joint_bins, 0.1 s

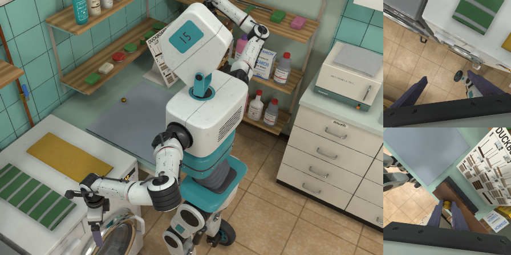R joints 140 78 -116 86 -81 114 -36, 384 -522 1140, 0 0 -100, 69 -73 0, 26. L joints 55 135 -79 130 100 -64 35, 149 517 947, 0 0 -100, 64 -76 -1, 128. Torso joints 390. Base. Camera -519 990 2254, 38 -60 -71, -82 -57 5

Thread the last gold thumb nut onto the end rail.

132 128 123 128 129 127 170 45 128 128 128 128 128 128 128 255 129 128 128 128
